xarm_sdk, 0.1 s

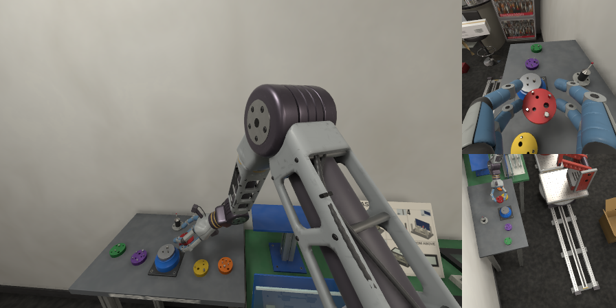R 701 408 1004, 5 81 -58, 100 -7 0, 50, tips 18 -33 147, 18 33 147, -18 34 146, -18 -34 147. Camera 257 196 1511, 94 6 -34, 6 -100 0
arm.set_servo_cartesian([701.2, 407.7, 1003.7, -179.6, -54.5, 85.6])
arm.set_gripper_position(335)
arm.move_thumb(18.4, -32.8, 146.6)
arm.move_index(18.4, 32.8, 146.8)
arm.move_middle(-18.4, 34.0, 146.4)
arm.move_ring(-18.4, -33.9, 146.6)

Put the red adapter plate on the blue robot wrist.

arm.set_servo_cartesian([697.8, 411.9, 1001.9, -179.5, -54.5, 95.1])
arm.move_thumb(18.4, -33.0, 146.7)
arm.move_index(18.4, 33.0, 146.8)
arm.move_middle(-18.4, 11.5, 141.4)
arm.move_ring(-18.4, -11.9, 141.6)
